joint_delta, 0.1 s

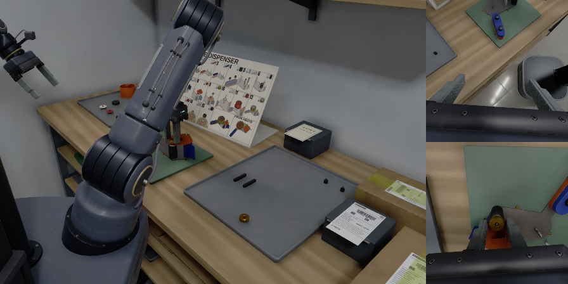R joints 20 30 23 102 -39 57 -115, 459 -248 92, 0 0 -100, 65 76 0, 33. L joints 17 34 22 73 3 76 -91, 538 172 225, -2 -57 -82, -100 4 0, 110. Torso joints 480. Base. Camera -522 -411 607, 88 3 -47, 3 -100 0

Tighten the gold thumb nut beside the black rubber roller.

R544514559502464513302500 L500500500501500499500500 B500500500
